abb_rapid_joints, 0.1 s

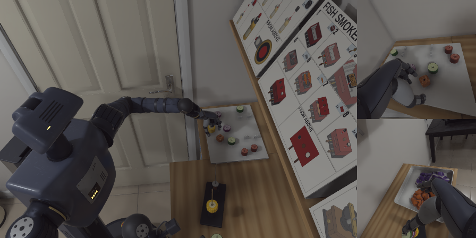R joints 95 48 -79 127 -125 96 -21, 540 -147 1177, 57 51 -64, 44 -85 -28, 96, tips 15 -12 123, 21 106 124, 4 106 125, -13 107 122, -28 104 102. L joints -29 51 32 114 39 -63 61, 424 530 925, 27 -22 -94, -63 -77 0, 32, tips 15 -15 124, 15 -79 125, 6 -43 74, -10 -40 66, -21 -39 60. Torso joints 739. Base. Camera 594 -372 1967, -25 65 -72, 96 28 -8
T_ROB_R: MoveAbsJ [95.4,48.2,-79.0,127.5,-125.1,95.7,-20.6], vmax, fine, tool0;
T_ROB_R: g_MoveTo 96.0;
T_ROB_R: Set_thumb [14.9,-12.0,123.1];
T_ROB_R: Set_index [21.1,105.6,124.2];
T_ROB_R: Set_middle [3.9,106.2,125.3];
T_ROB_R: Set_ring [-12.5,106.7,121.6];
T_ROB_R: Set_little [-28.2,104.4,102.2];
T_ROB_L: MoveAbsJ [-29.4,51.2,32.4,114.3,38.8,-63.2,61.4], vmax, fine, tool0;
T_ROB_L: g_MoveTo 31.7;
T_ROB_L: Set_thumb [15.0,-14.6,124.2];
T_ROB_L: Set_index [15.0,-79.3,125.4];
T_ROB_L: Set_middle [6.2,-43.3,74.5];
T_ROB_L: Set_ring [-10.0,-40.1,66.3];
T_ROB_L: Set_little [-21.2,-38.8,59.8];
Set_torso [738.6];
Set_base [0.0,0.0,0.0];

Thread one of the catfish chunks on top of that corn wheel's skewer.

T_ROB_R: MoveAbsJ [95.4,48.3,-78.9,127.6,-125.1,95.7,-20.6], vmax, fine, tool0;
T_ROB_L: MoveAbsJ [-27.3,52.6,30.8,109.9,39.7,-61.3,59.6], vmax, fine, tool0;
T_ROB_L: g_MoveTo 31.9;
T_ROB_L: Set_thumb [15.1,-14.5,124.2];
T_ROB_L: Set_index [15.0,-79.5,125.4];
T_ROB_L: Set_middle [6.2,-43.3,74.6];
T_ROB_L: Set_ring [-10.0,-40.1,66.8];
T_ROB_L: Set_little [-20.7,-38.6,59.2];
